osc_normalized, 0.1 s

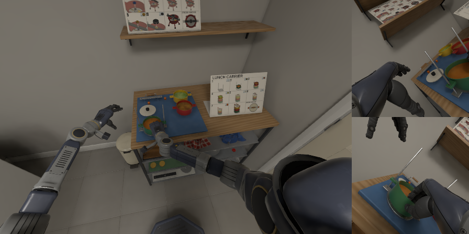R 628 -39 916, 54 2 -84, 83 13 54, 2, tips 15 38 124, 20 56 126, 3 55 126, -13 62 121, -27 50 109. L 697 148 1017, 50 -33 -80, -68 43 -60, 96, tips 15 12 123, 21 -106 124, 4 -106 125, -13 -107 122, -28 -104 102. Base. Camera 111 -23 1563, 66 -20 -72, -29 -96 0

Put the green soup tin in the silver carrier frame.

[-0.004, -0.008, 0.050, 0.000, 0.000, 0.000, 0.84, -0.003, -0.008, 0.000, -0.006, 0.011, 0.000, 0.001, 0.010, 0.000, -0.001, 0.010, -0.001, 0.000, 0.012, 0.000, 0.000, 0.000, 0.000, 0.000, 0.000, 0.000, -1.00, 0.000, 0.000, 0.000, 0.000, 0.000, 0.000, 0.000, 0.000, 0.000, 0.000, 0.000, 0.000, 0.000, 0.000, 0.000, 0.000, 0.000, 0.000]
